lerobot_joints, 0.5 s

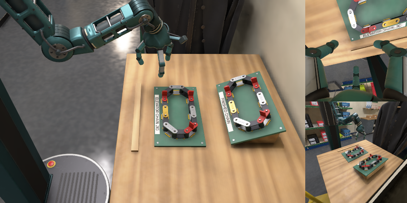R joints -12 16 97 19 -77 153, 511 125 146, 0 0 -100, -75 -66 0, 100, tips 0 -59 153, 50 29 152, -50 29 153. Torso joints 839. Base. Camera 453 -681 752, 4 71 -70, 100 -5 1
{"j1.pos": -11.7, "j2.pos": 16.5, "j3.pos": 96.6, "j4.pos": 18.9, "j5.pos": -77.4, "j6.pos": 152.5, "grip.pos": 67, "thumb_x.pos": 0.0, "thumb_y.pos": -58.6, "thumb_z.pos": 152.7, "index_x.pos": 50.1, "index_y.pos": 28.9, "index_z.pos": 152.2, "middle_x.pos": -50.2, "middle_y.pos": 29.0, "middle_z.pos": 152.7, "t1.pos": 839.1, "forward.pos": 0.0, "left.pos": 0.0, "turn_left.pos": 0.0}

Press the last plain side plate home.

{"j1.pos": -12.3, "j2.pos": 15.4, "j3.pos": 98.8, "j4.pos": 18.5, "j5.pos": -78.4, "j6.pos": 153.4, "grip.pos": 68, "thumb_x.pos": 0.0, "thumb_y.pos": -58.7, "thumb_z.pos": 152.6, "index_x.pos": 50.2, "index_y.pos": 29.0, "index_z.pos": 152.1, "middle_x.pos": -50.3, "middle_y.pos": 29.2, "middle_z.pos": 152.5, "t1.pos": 839.1, "forward.pos": 0.0, "left.pos": 0.0, "turn_left.pos": 0.0}
